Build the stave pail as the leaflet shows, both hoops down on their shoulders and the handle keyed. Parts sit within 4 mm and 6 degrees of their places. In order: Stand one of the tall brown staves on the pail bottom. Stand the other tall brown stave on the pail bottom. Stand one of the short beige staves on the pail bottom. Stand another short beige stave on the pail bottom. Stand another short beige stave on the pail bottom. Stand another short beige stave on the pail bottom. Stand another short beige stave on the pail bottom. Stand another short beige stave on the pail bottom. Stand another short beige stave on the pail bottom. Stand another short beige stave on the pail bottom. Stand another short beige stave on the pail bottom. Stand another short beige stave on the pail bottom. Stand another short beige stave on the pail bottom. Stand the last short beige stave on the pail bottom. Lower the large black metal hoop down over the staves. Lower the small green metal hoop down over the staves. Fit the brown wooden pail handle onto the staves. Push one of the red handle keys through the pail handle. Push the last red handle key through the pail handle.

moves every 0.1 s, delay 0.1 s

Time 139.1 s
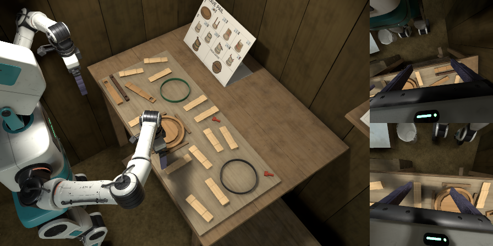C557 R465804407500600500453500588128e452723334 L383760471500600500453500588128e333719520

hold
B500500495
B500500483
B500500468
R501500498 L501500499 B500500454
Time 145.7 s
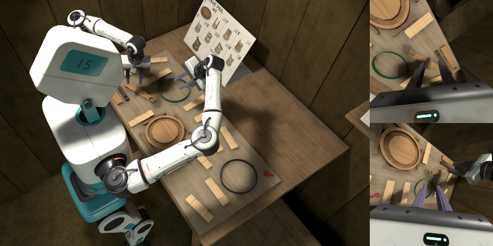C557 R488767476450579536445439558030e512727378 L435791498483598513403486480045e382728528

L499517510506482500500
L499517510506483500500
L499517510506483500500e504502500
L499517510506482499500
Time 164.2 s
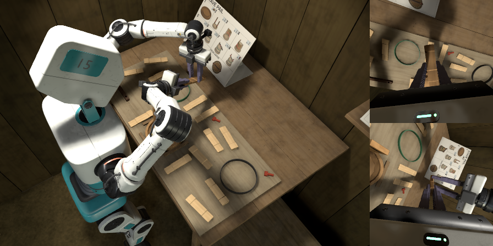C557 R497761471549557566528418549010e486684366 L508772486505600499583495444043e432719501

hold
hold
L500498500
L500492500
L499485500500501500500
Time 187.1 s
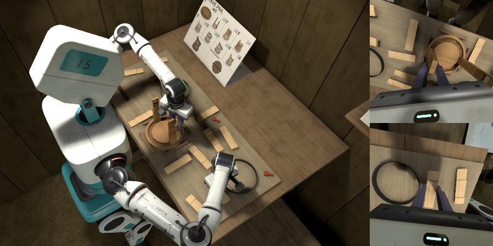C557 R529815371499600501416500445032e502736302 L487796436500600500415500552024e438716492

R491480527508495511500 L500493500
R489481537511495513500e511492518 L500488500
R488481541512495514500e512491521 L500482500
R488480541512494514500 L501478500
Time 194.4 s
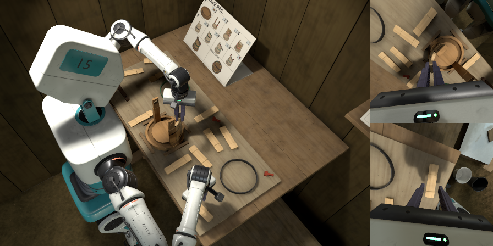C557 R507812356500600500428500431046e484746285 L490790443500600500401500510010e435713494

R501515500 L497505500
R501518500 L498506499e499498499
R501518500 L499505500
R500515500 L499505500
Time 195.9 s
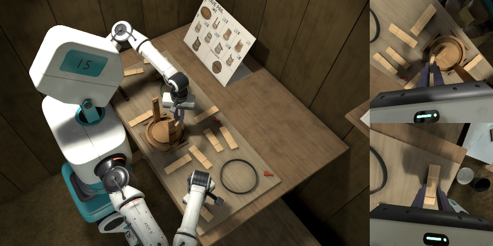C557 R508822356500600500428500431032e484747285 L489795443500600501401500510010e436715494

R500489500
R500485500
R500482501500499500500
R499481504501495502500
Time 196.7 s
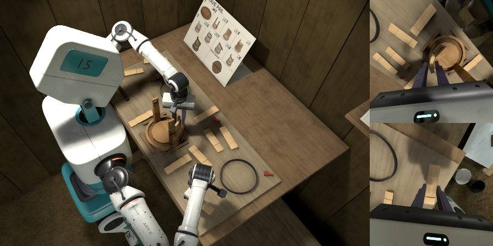C557 R506809360496600503441500420032e487745287 L489794443500600501401500510024e435714494

R494486520506482504500 L500478500
R494486520506482504500 L500476500496503500500
R493485520506483504500e510490510 L500476502492507500505
R493485520506483503500e509489509 L499477504489510500500
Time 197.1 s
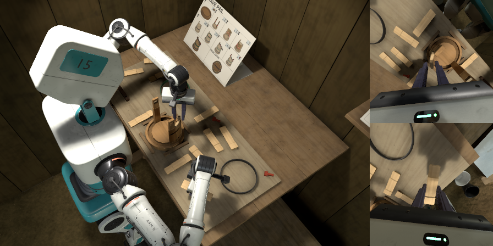C557 R503803369488599510464505407032e492741291 L489784443500600497401500514024e432711496

R493486519506483502500e509490509 L498478504487511499500
R494486519507483503500e509492510 L497479505486511499500
R494485520507483503500e509492509 L498478505486512499500
R494485519508484502500e508492511 L498478505486512498500
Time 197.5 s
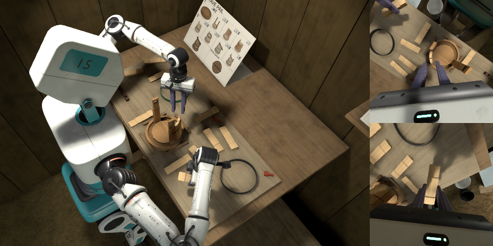C557 R501796378481597515490513401032e497737295 L488774445499597477405506529029e427716504

R493485519508484502500 L498478505486511498500
R493485519508484502500 L498478505486511497500
R494486519508483501500 L498478505486511496500
R494485520509483501500 L498478505486510495500
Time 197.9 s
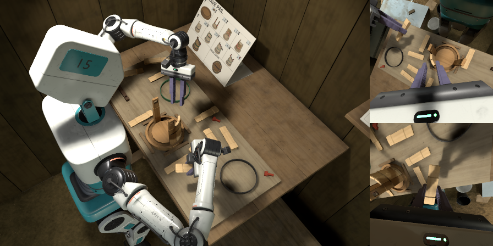C557 R498789386474594521515525404032e500734300 L487764448497590457412518544029e423721510

R493485520509484501500 L498477505486510495500
R493485519510485501500 L498477506486510495500
R494485519510484501500 L498477506486510494500
R494485519510484500500 L498476506486509493500
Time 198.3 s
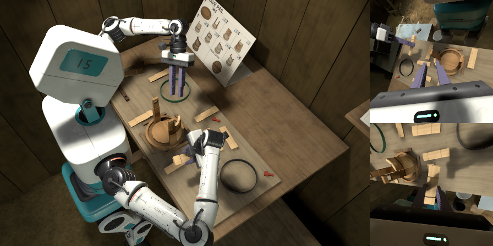C557 R495783395467591526537538415032e504731305 L486754450495579439421535551029e422726513

R493485519510485500500 L498476506485508493500e498506504
R493485519510485500500 L498476506485508493500
R494485519511485500500e505493511 L498477506486508493500
R494485520511485499500 L498481505488506493500
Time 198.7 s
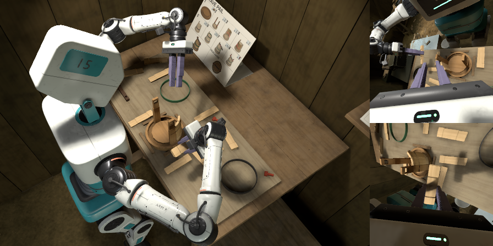C557 R492776403461587531556549434032e507729310 L486743453494564423433554551029e421729515

R494485520511486499500 L498485503491505494500
R493485519512486499500 L499490502495503497500
R494484519512486499500 L500495501497501499500
R494485518512486499500
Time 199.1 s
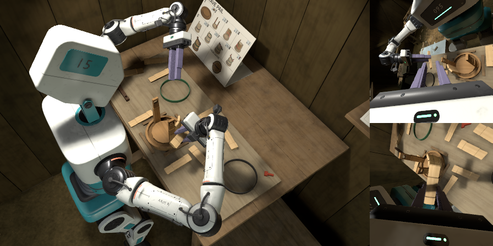C557 R489769412455581536570558458032e509728316 L485737454493555417440565547029e421731515

R494485519512486499500
R494485519513487498500
R494484519513487498500
R493484519513487498500
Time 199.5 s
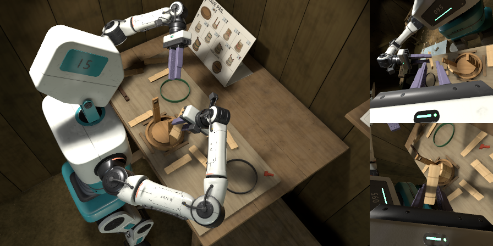C557 R487762421449576541578561485032e512728322 L485737454493554416440565547029e421731515

R493484519513488498500
R494485519514488497500
R494485518514488497500
R495487516512490498500
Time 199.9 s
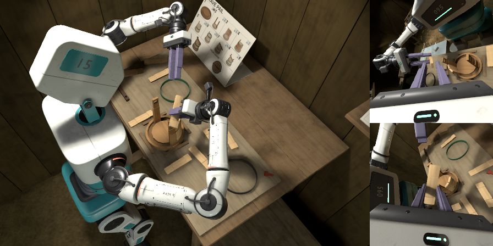C557 R484755429444569545581557513032e514729328 L485737454493554416440565547029e421731515

R496490513509493499500
R498494508506496499500
R499497503503498499500
hold
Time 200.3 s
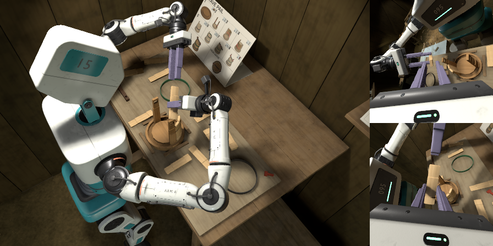C557 R483751434441565547580553527032e515729331 L485737454493554416440565547029e421731515

R500500500
hold
R500500500
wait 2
L500504493
L499509485
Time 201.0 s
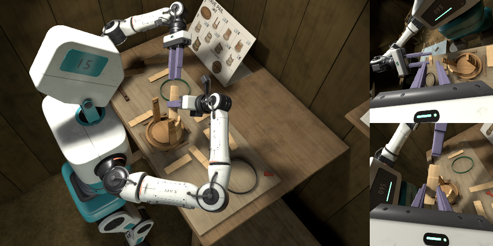C557 R483751434441565547580553528032e515729331 L485738453493554416440565547029e421732515

L499512479
L499513478
L499511482
L500508488
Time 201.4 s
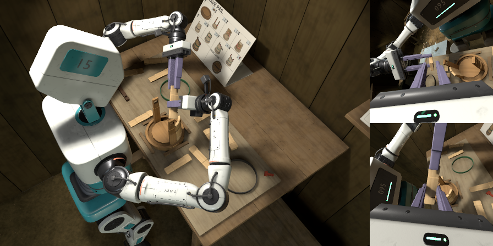C557 R483751434441565547580553528032e515729331 L484743444493554416440565547029e421735516

L500504494
hold
hold
L500500500500500500470
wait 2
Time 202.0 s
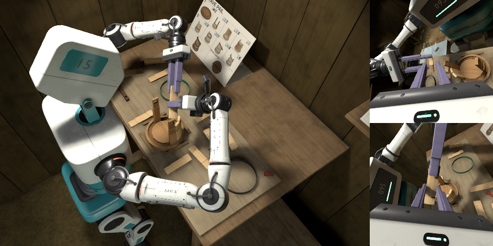C557 R483751434441565547580553528032e515729331 L484744443493554416440565547029e421735516

hold
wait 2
R500500500500500500516
hold
hold
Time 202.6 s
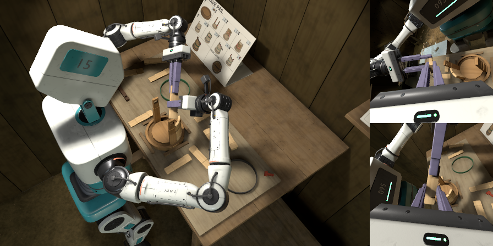C557 R483751434441565547580553528032e515729331 L484744443493554416440565547010e421735516

hold
R500499500
R504495497e498495497
R509490493500501500500
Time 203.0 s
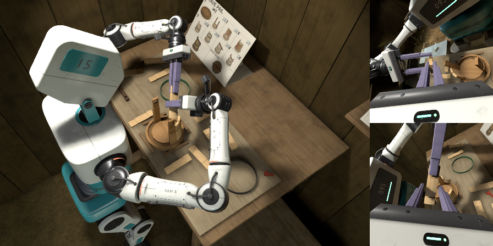C557 R483751434441565547580553528048e515728330 L484744443493554416440565547010e421735516

R514486491499505500500
R516483490499509500500
R515484493499514501500
R513486495498517501482
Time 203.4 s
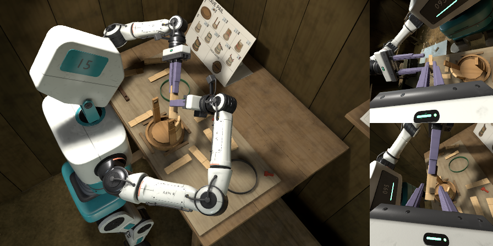C557 R489744430446566552582553519048e513726324 L484744443493554416440565547010e421735516

R512487496498517501500 L502501497503498503500
R512487497499517502500 L505503494507495506500
R513488496500518502500 L509505488510493509500
R513487496500518502500 L512507484511491511500e513479486
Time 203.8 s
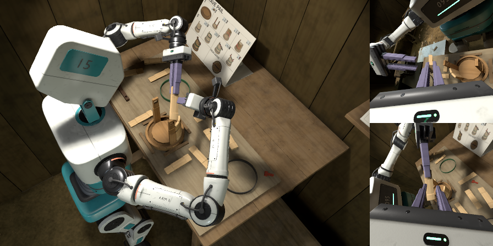C557 R495739428460566564583556495030e509725316 L486745441494560420434558548010e423731513

R512487496500517503500 L513508483512490510500
R513487496501517503500 L513509484512489509500
R513487496502517503500 L514511485512489510500
R512486495502517503500 L515513487512489509500
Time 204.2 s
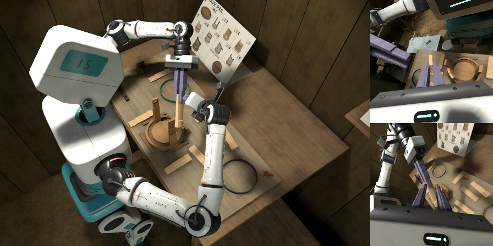C557 R500733426476563573576559474030e505724310 L491749433495573431419537546010e430723505

R513486495503517504500 L514515489512488508500
R512486496503517504500 L513517493512487508500
R513486496504517504500 L512520499512487508500
R513486495505517504500 L511522505512487507500
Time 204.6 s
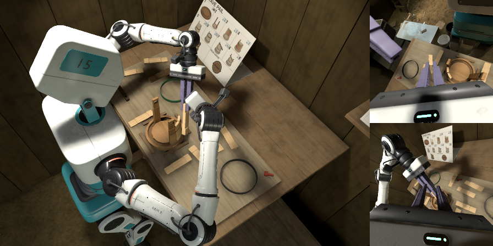C557 R506726424492559580563565458030e502724305 L497756429496584446408518535010e435717497

R513487495505516505500e491499489 L507522510512487506500
R511487495505515505500 L505521514512487505500
R509489496504512503500 L503519517512487505500
R506493498503508502500 L501518519512486505500e497490496
